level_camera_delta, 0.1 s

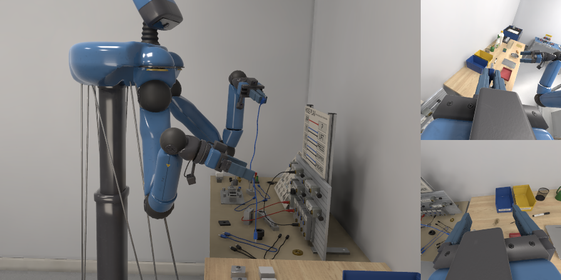R 109 288 1176, 92 37 12, 13 0 -99, 94. L 200 115 1622, 36 31 -88, -92 0 -38, 14. Base. Camera 785, 1 17 99, 100 -3 0

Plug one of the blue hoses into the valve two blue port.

R500500500 L500500500500500500486 B500500500
